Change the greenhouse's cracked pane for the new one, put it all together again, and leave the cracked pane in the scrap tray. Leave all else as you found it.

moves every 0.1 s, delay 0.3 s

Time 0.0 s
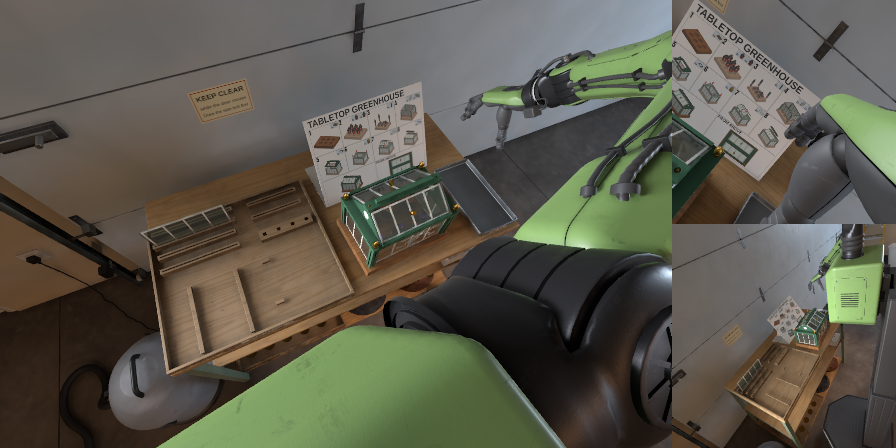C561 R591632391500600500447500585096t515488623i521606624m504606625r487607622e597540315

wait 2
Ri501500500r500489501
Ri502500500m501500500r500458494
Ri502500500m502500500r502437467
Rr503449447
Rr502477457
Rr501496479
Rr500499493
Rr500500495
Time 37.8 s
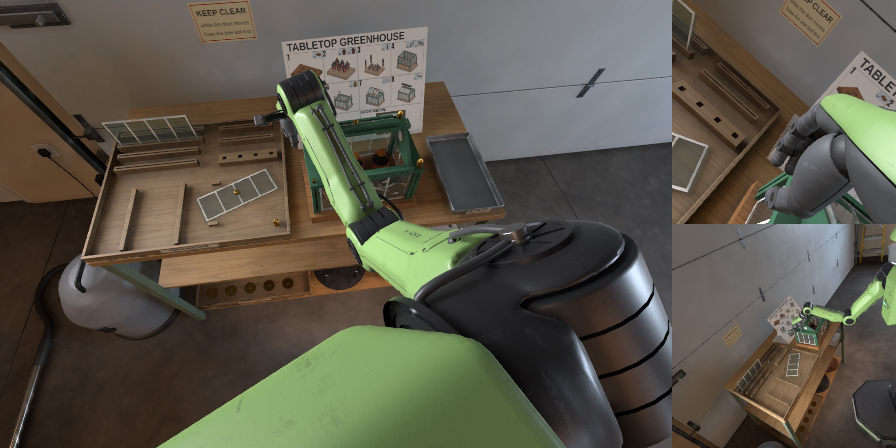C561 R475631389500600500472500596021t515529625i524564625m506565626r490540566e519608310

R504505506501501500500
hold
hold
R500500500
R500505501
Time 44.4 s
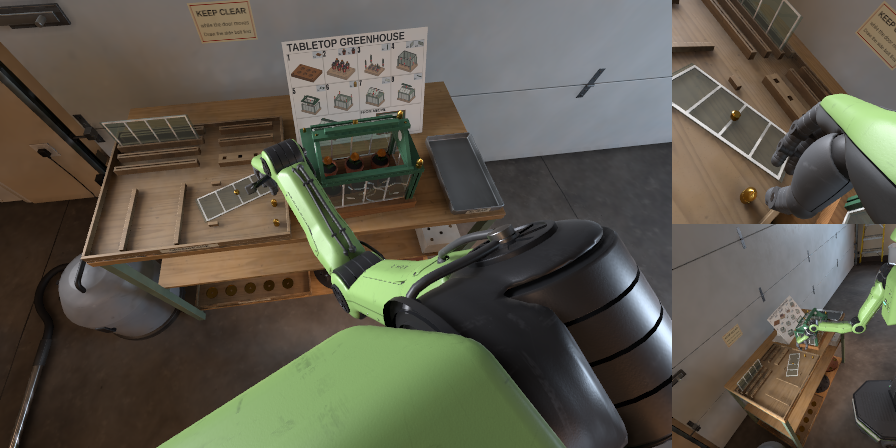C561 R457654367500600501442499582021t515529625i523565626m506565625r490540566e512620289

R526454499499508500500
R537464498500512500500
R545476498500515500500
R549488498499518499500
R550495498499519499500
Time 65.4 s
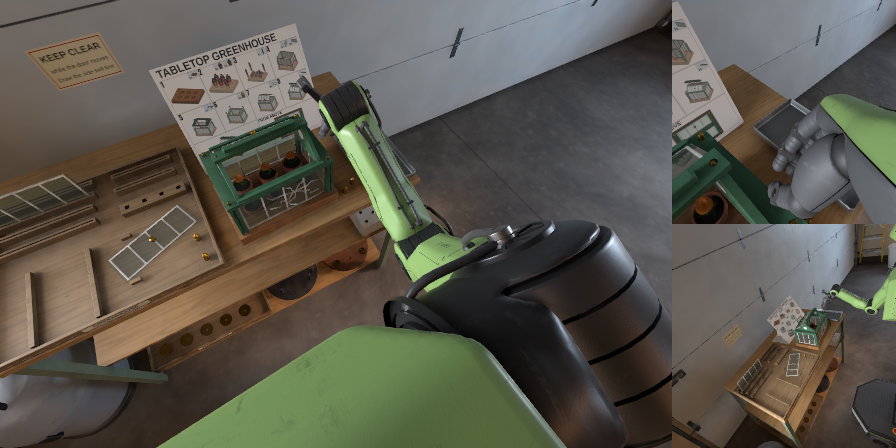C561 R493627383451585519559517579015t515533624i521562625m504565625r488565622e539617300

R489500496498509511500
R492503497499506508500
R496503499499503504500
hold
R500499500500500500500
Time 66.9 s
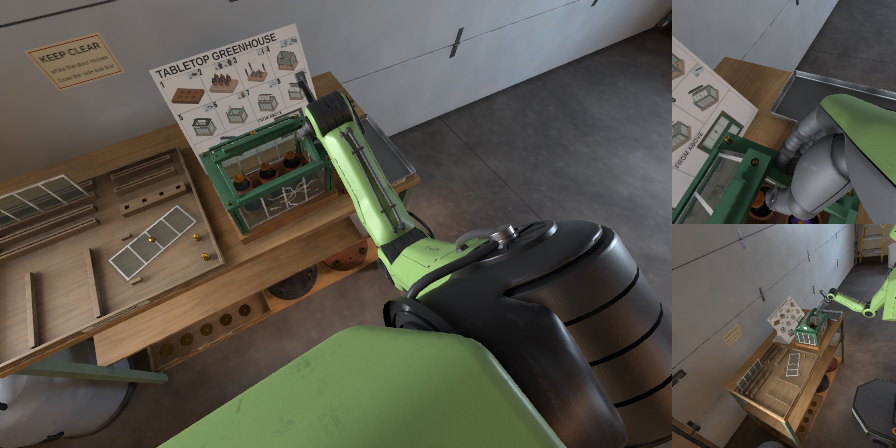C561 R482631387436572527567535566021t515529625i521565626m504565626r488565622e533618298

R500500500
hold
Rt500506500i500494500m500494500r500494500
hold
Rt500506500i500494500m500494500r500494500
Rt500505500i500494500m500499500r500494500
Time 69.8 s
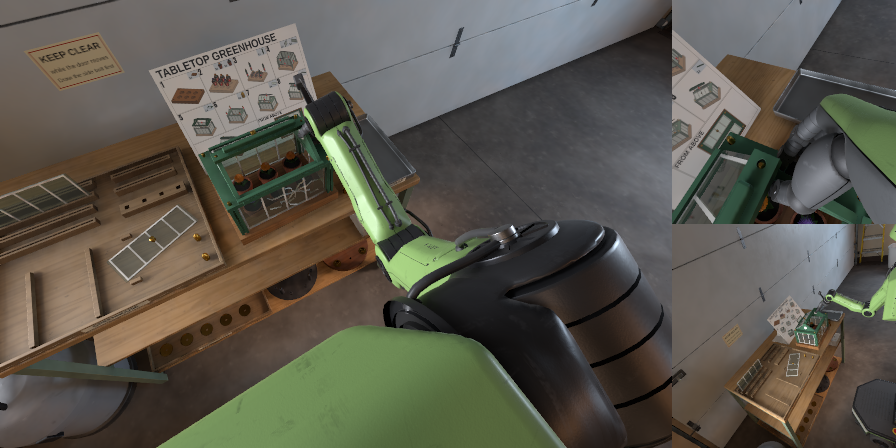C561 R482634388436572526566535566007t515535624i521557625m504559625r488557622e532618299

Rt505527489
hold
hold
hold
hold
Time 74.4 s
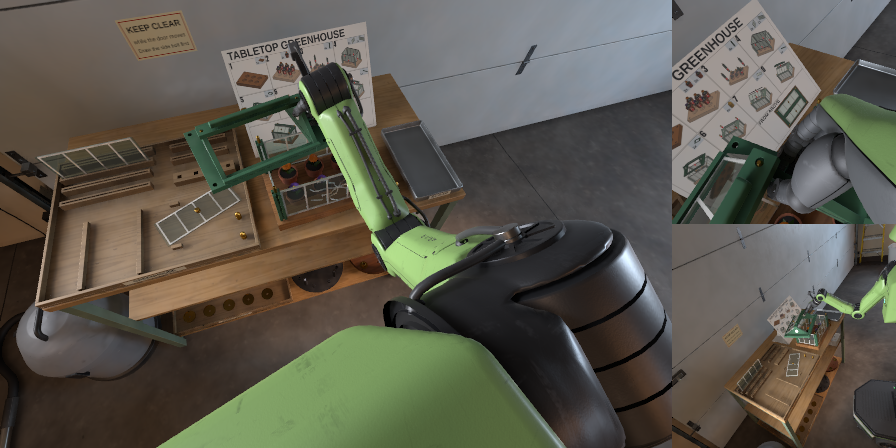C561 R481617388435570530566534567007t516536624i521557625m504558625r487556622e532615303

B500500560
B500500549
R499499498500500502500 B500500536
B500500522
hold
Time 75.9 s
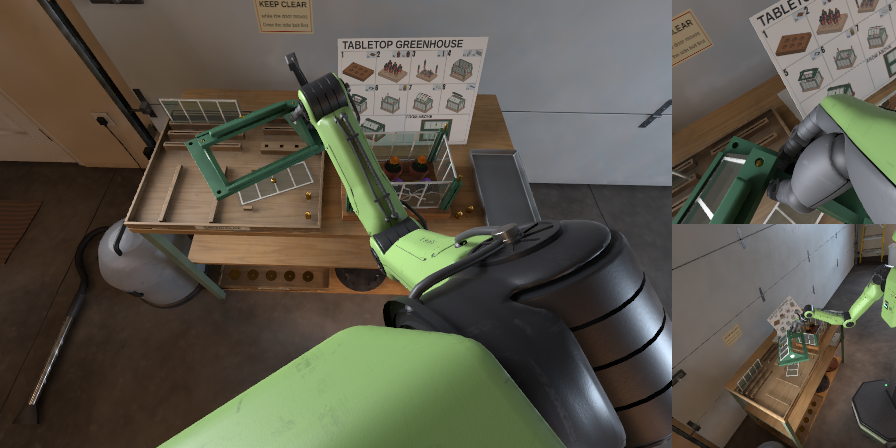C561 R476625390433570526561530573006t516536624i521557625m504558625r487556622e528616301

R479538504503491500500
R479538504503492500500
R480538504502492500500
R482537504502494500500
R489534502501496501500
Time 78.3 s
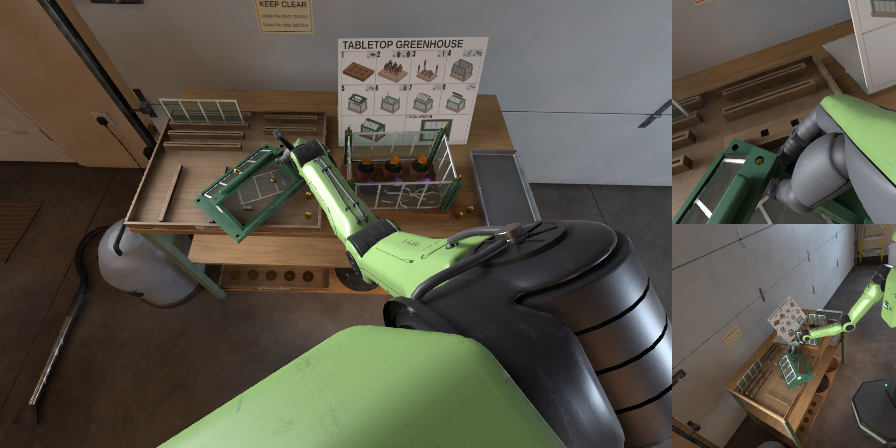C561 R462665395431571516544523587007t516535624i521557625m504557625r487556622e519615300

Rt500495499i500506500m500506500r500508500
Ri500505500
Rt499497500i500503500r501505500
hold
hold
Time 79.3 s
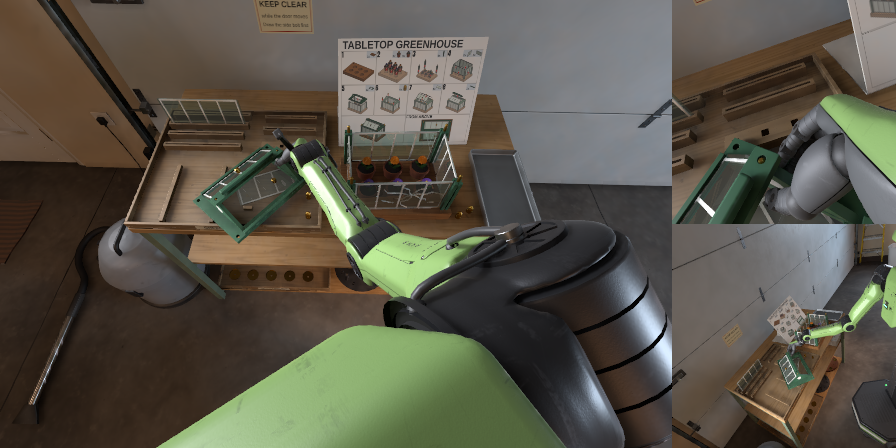C561 R463663393431571516544523587021t515528625i521565625m504565625r488566622e521617298

R504492494500500500500
R500498498500500500500
hold
hold
hold
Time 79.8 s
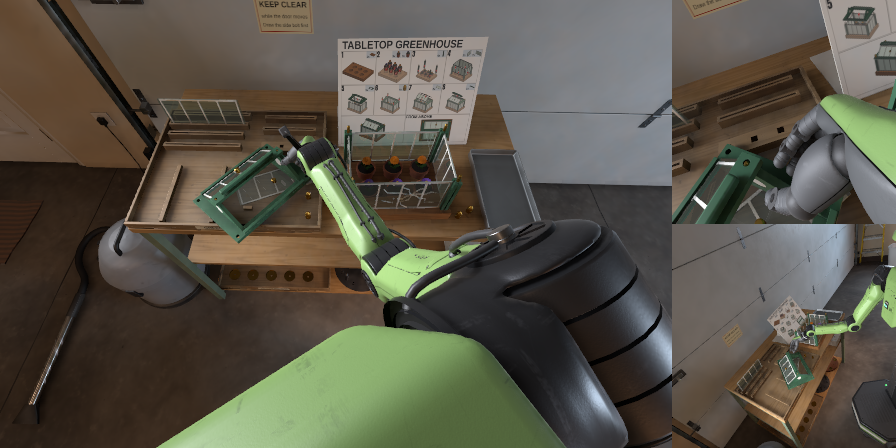C561 R468657389432571518546522586021t515528625i521565625m504565625r488566622e526620294

hold
R500500501
R501499501
hold
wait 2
Ri500502501
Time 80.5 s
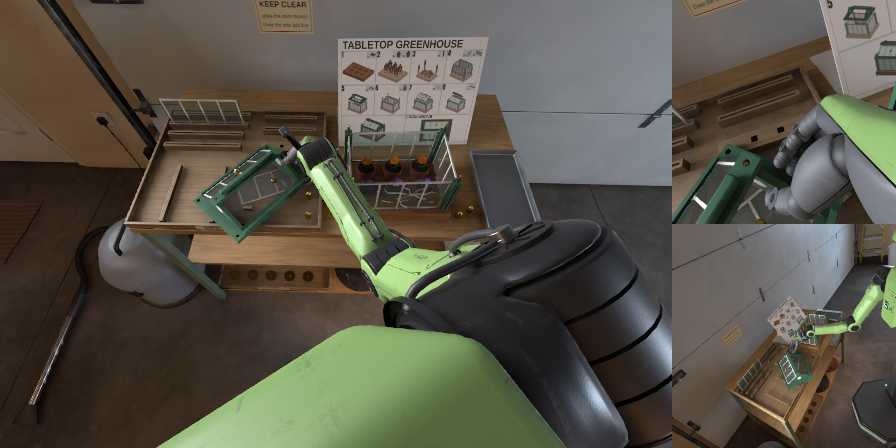C561 R468657389432571518546522586021t515528625i521565625m504565625r488566622e526620294

Rt500492502i501511503m500506502r500496498
Rt500478502i502522503m500519503r501482486
Rt500467500i502533500m501532502r502473466
Rt500468497i502530497m502533499r502480454
Rm502523497r501494464
Rr500501479
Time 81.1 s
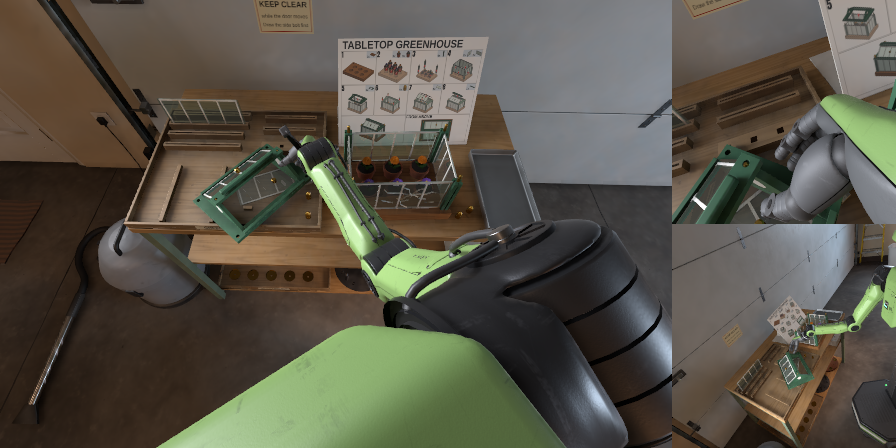C561 R468657389432571518546522586062t515508627i522587628m504583628r489547606e526620294

Rr500501492
Rr500500496
hold
R499497498500498499500t500511501i500489501m500493500
R499489494502495495500t500516501i500484501m500488500
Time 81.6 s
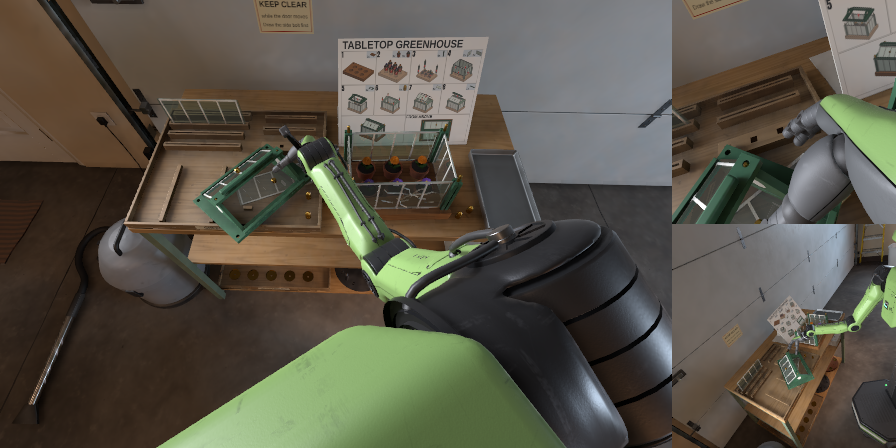C561 R468657389432571518546522586096t515488623i524606624m506606625r490540567e526620294

R499483490503491491500t500515501i500486501m500488500
R499482488504488489500t500512500i500488500m500488500
R499483486504486488500t500513500i500488500m500488500
R498483485504486487500t500514500i500489500m500488500
R497484485504485487500t500512500i500488500m500488500
R497485485504485488500t500510500i500488500m500488500
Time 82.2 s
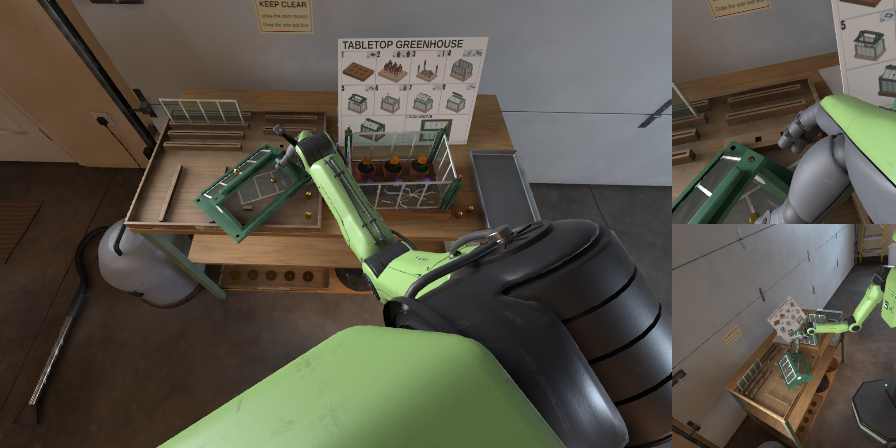C561 R468650385440579513535512593066t515507624i524586625m506590625r490540566e526621292

R498486485504486488500t500509500i500488500m500488500
R498486484503485488500t500509500i500495500m500488500
R498486484503485488500t500508500i500494500m500490500
R497485485504485489500t500504500m500495500
R497486485504485489500t500502499i500497499
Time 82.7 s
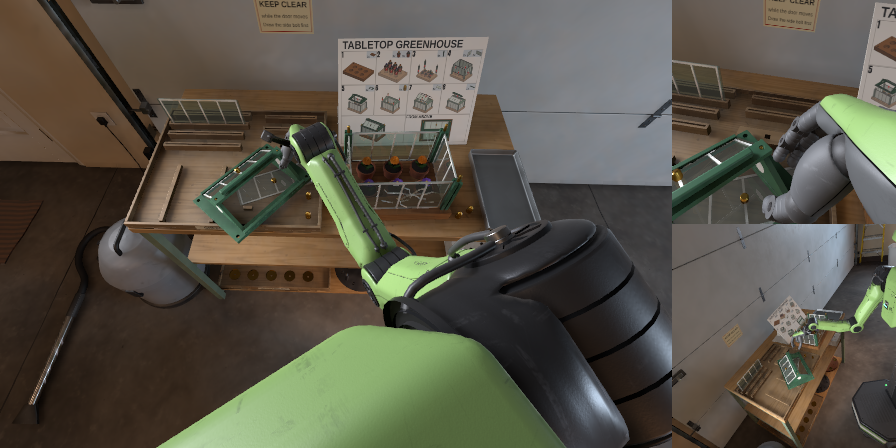C561 R468643377457590505510499599030t515524625i524567626m506571625r490540566e525622290

R498486484504484489500t501510497i499494498m500495498r500500498
R498486484504484489500t500501500i500499500m500499500r501500500
R498486484504484490500t501507499i500497500m500496499r500500499
R498487484504485490500t501510497i499495499m500495498r500500497
R498488483504484490500t500497501i500502501m500501501r500500501
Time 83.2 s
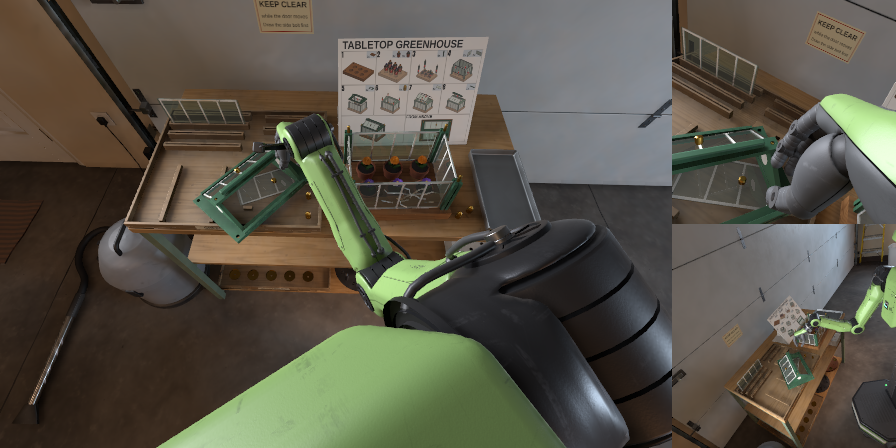C561 R468635368476597503481492598012t515534623i523561624m506562624r490540565e523622288

R498491484504485491500
R498496487503488493500i501505501
R498500491502491495500m500502500
R499500496501495497500
hold
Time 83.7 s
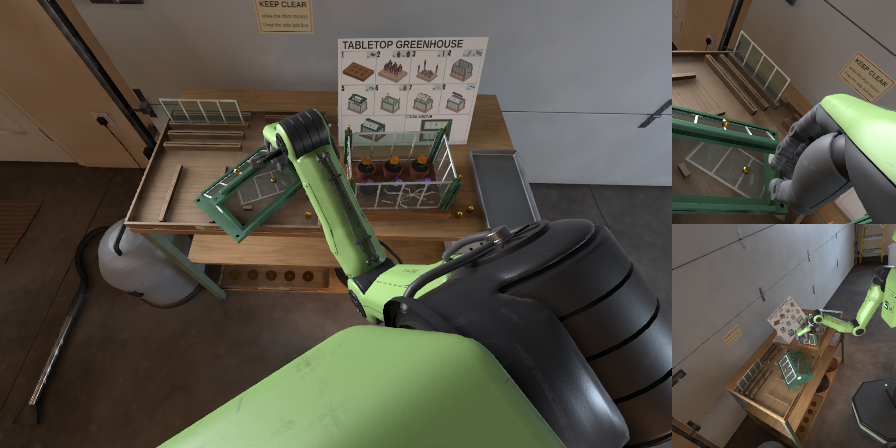C561 R469630360493599507453490588014t515533624i523562626m506562625r490540566e519623285

hold
hold
hold
B500500498
B500500490
B500500475
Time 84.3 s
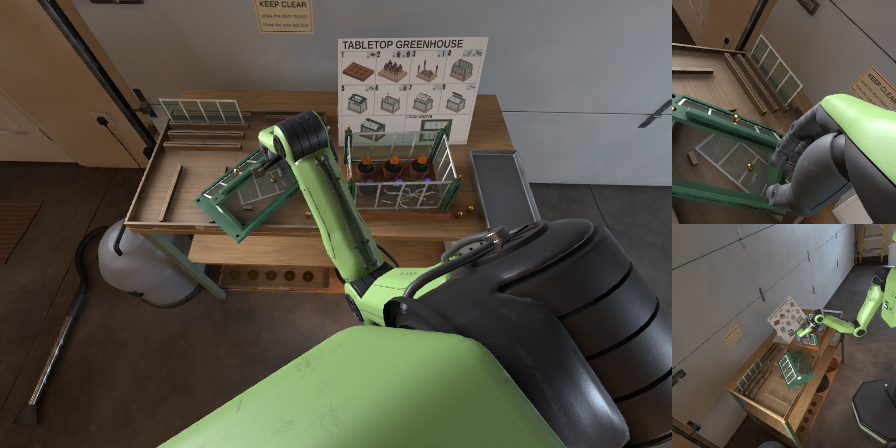C561 R468630359496600508447491585017t515531625i524563625m506563625r490540566e519623284

R501500500 B500500460
B500500447
B500500437
R501500500 B500500430
B500500426
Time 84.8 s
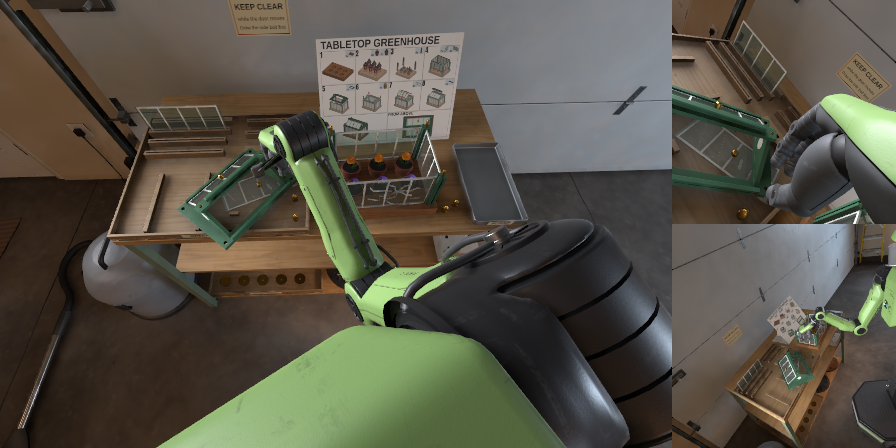C561 R469630359496600508447491585017t515531625i524563625m506563625r490540566e519623284

B500500425
B500500428
B500500434
B500500443
B500500455
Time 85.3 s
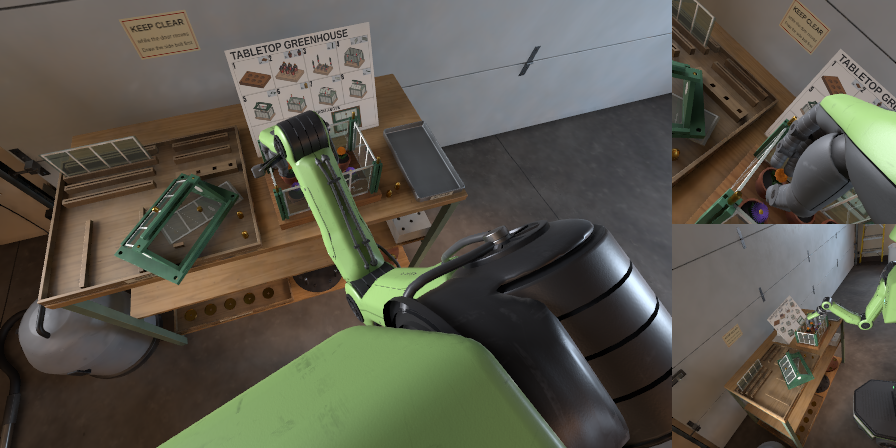C561 R469630359496600508448491585017t515531625i524563625m506563625r490540566e519623284

B500500468
R499500500 B500500482
hold
R499500500
hold
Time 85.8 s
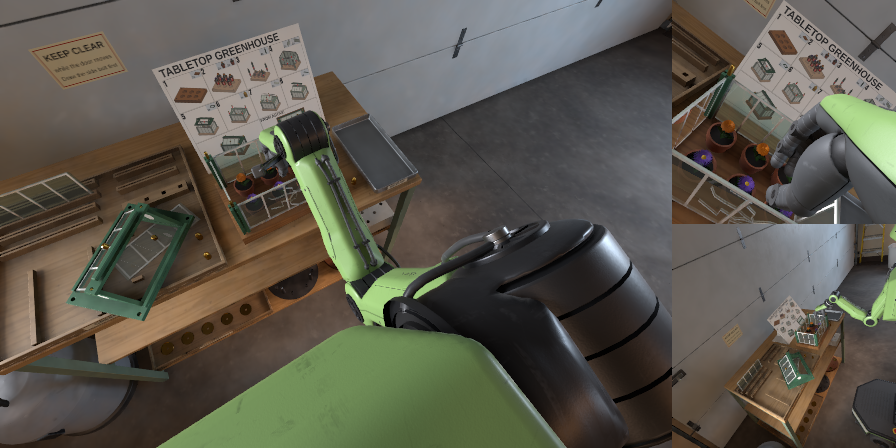C561 R468630359496600508447491585017t515531625i524563625m506563625r490540566e519623284

hold
hold
R498512499
R495524499500500501500
R496528498
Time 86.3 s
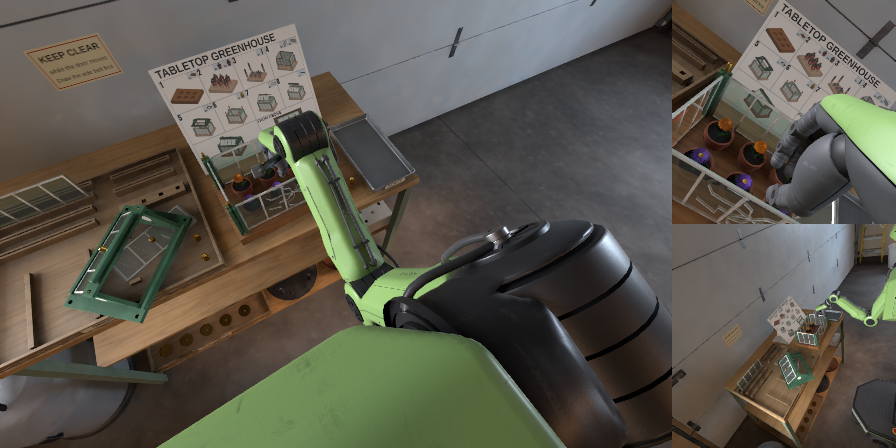C561 R468630359496600508447491585017t515531625i524563625m506563625r490540566e519623284

R498523499500500500500
R500514499
hold
R500500500
hold
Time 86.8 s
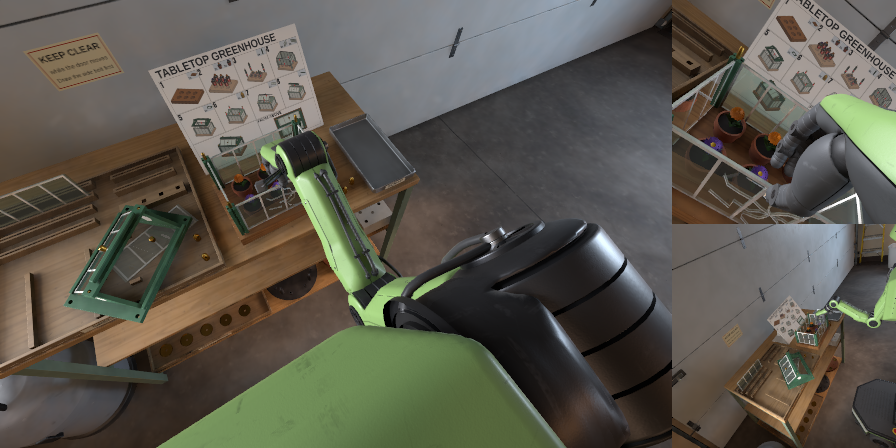C561 R467641358495600507447491584017t515531625i524563625m506563625r490540566e520625280

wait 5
R500508501
R500516501
R500519500
R500516500
R500510500
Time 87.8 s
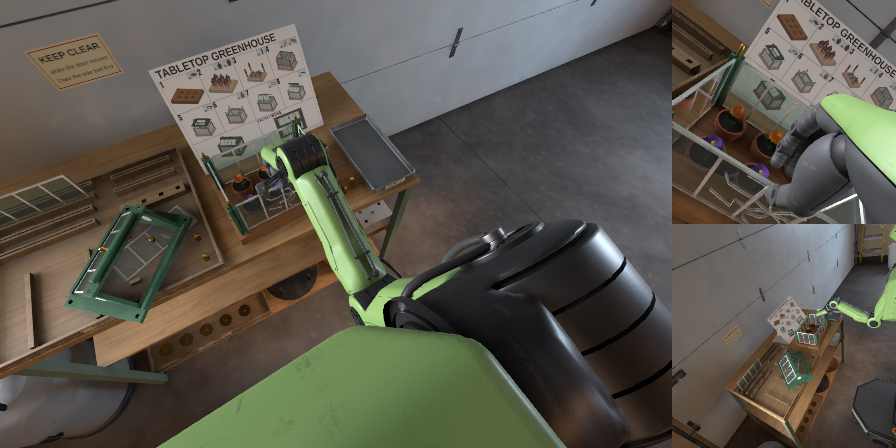C561 R467643358495600507447491584017t515531625i524563625m506563625r490540566e521625279

hold
hold
hold
Rt500506500i500495500m500495500
hold
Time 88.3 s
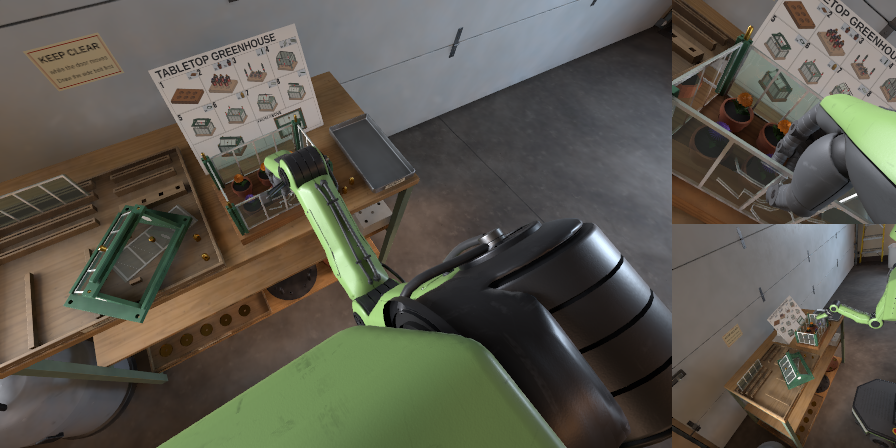C561 R467649358495600507447491584017t515531625i524563625m506563625r490540566e522626277

Rt500506500i500495500m500495500
Rt500505500i500495500m500495500
Rt500505500i500495500m500495500
Rt500505500i500495500m500495500
Rt500502500i500496500m500499500
Rt500506498i499498499m500498499r500500499
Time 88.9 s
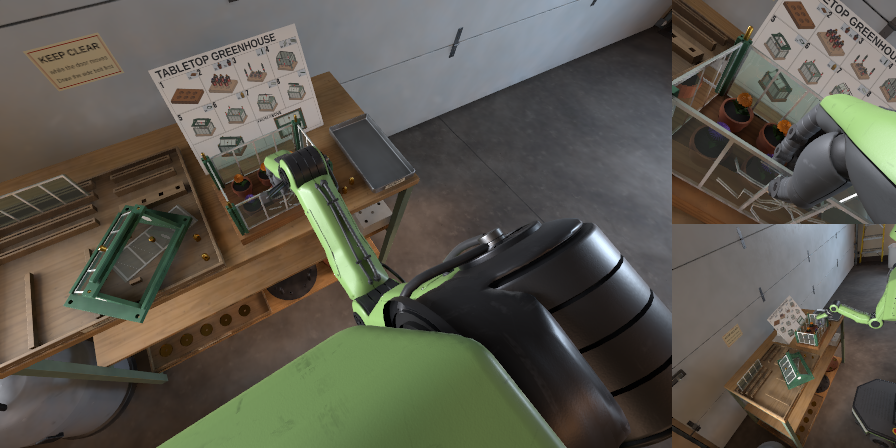C561 R467649358495600507447491584002t515539625i524556626m506555625r490540566e522626277

Rt501511496i499496498m500497498r500500497
Rt501514495i498495497m499495497
Rt501512495r500500497
Rt501512496i499493498m499494497r500500497
Ri499493498r500500497
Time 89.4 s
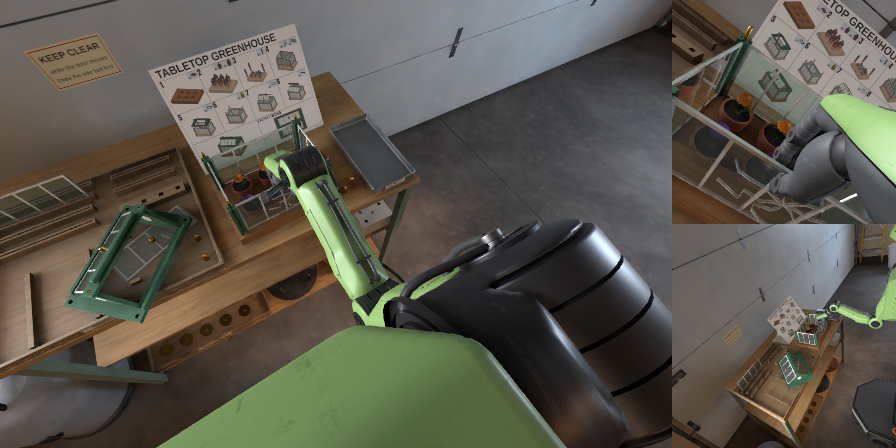C561 R467649358495600507447491584000t515541625i524555625m506555625r490540564e522626277

Rr500500497
hold
Rr500498499
Rr500498499
hold
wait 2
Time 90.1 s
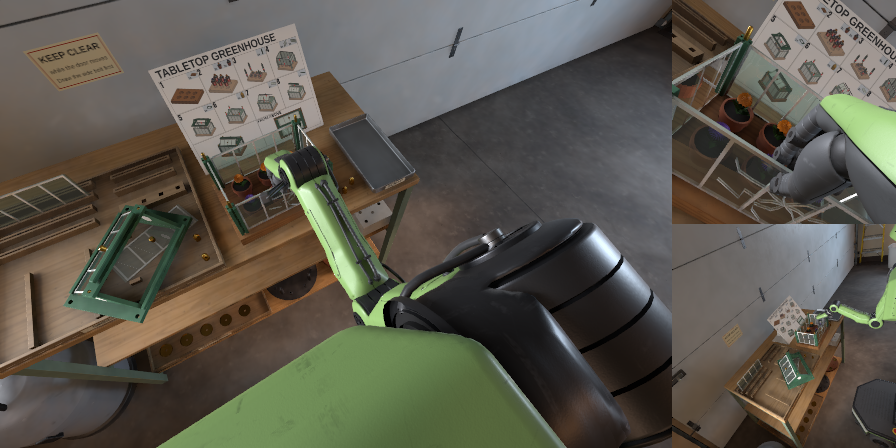C561 R467649358495600507447491584000t515541625i524554626m506554625r490538559e522626277

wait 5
R500490499
R500478499
R500467500
R500462500
R500458500
R500457500
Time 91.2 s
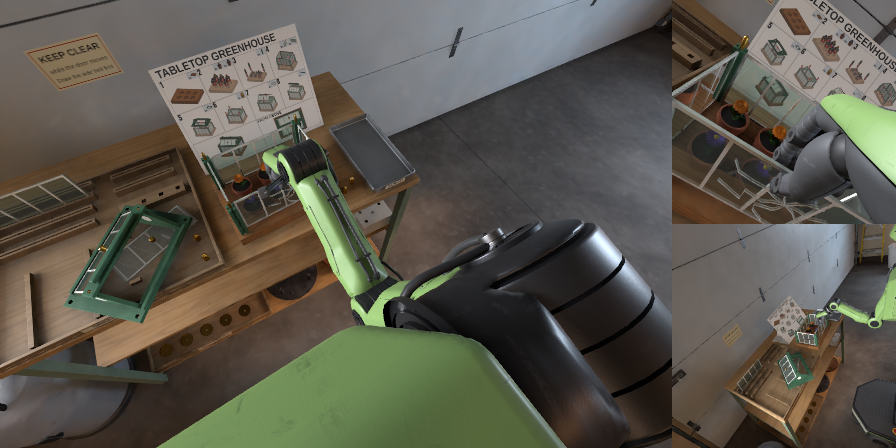C561 R467641358495600508447491584000t515541625i524554626m506554625r490538559e521625280

R500457500
R500458500
R499463500
R499471500
R500484500
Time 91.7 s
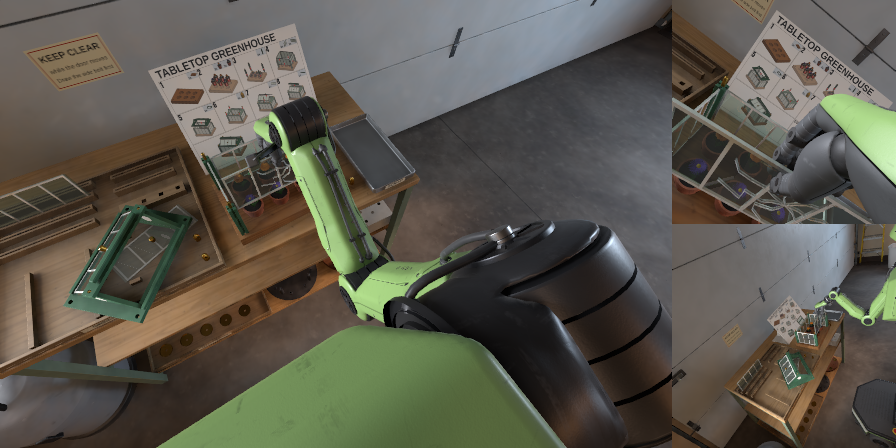C561 R468619358495600508447491584000t515541625i524554626m506554625r490538559e515620289

R500494500
hold
hold
R509496504498505499500
R518493509495510499500
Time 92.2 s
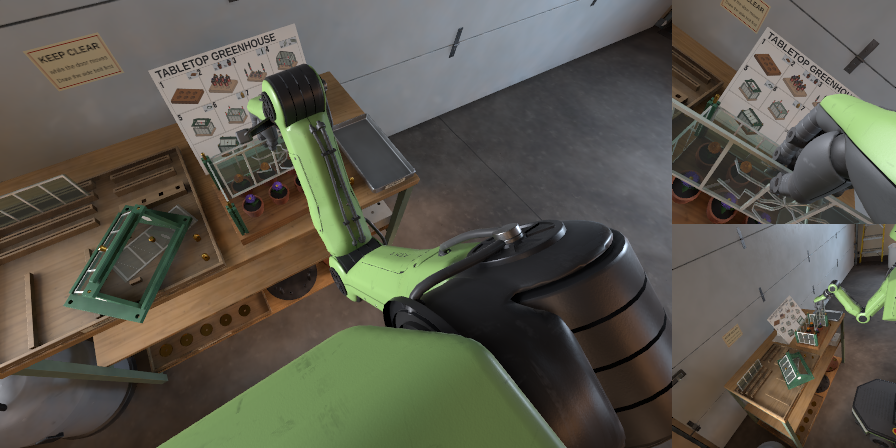C561 R467611358495600507447491584000t515541625i524554626m506554625r490538559e512617294

R525494513494514498500
R528497514494516498500
R529498514494517498500
R529499514495517498500
R529500514495517499500
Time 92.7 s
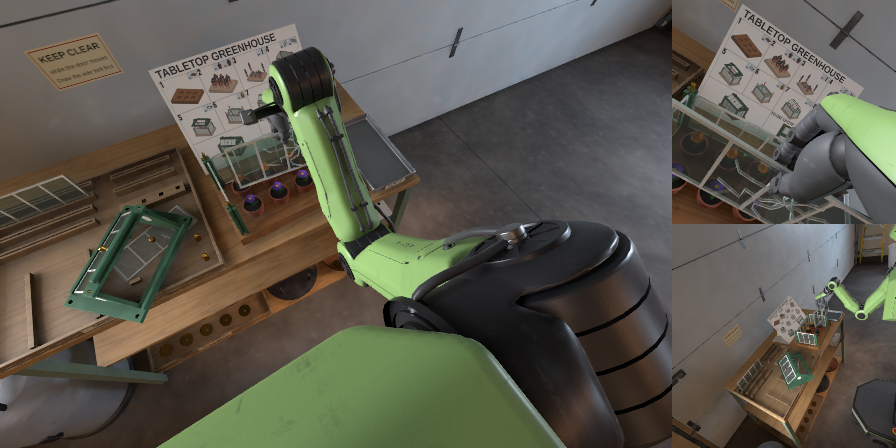C561 R477609363498600500464499593000t515541625i524554626m506554625r490538559e517614301

R530500514496518499500
R531501514498518500500
R531501513500518500500
R532501513501518500500
R532501513502518500500
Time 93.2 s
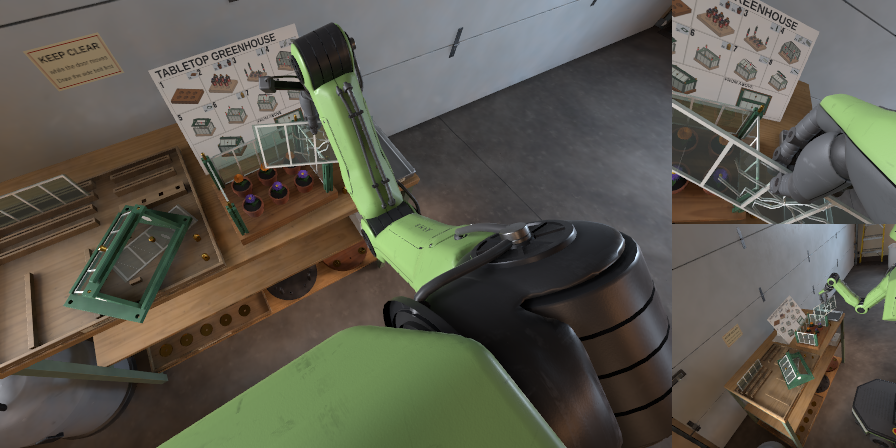C561 R492609370498600493495507600000t515541625i524554626m506554625r490538559e528611309

R532501514502518500500
R532501514502518500500
R532501513502518500500
R531501513502518501500
R531501513502518501500
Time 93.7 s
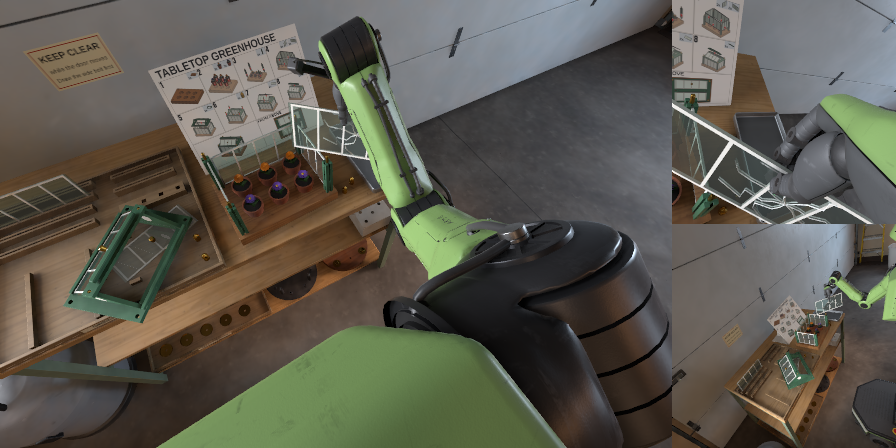C561 R509610378495600496528505596000t515541625i524554626m506554625r490538559e540608313

R531502512502518501500
R530503512501518501500
R529504512501518501500
R527505511500518501500
R526507511500518501500
